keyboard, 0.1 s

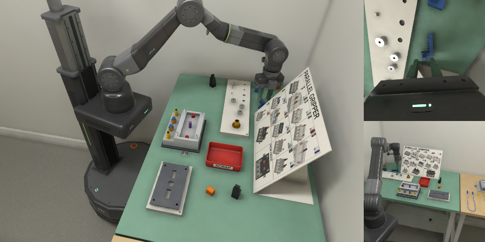R 364 706 911, 0 100 0, 99 0 16, 30. Base. Camera 774, 0 68 73, 100 1 0

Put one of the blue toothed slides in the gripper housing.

> f10
